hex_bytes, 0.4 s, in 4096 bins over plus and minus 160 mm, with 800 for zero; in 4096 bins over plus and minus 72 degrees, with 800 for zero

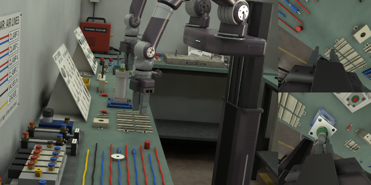R -20 360 2075, 0 100 0, -77 0 64, 12. L 40 432 1596, 0 100 0, -57 0 82, 39. Base. Camera 543, 2 22 97, 100 -9 0

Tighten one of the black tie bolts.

8077E17FF7FF807A03FFF80080080080080080096B800800800
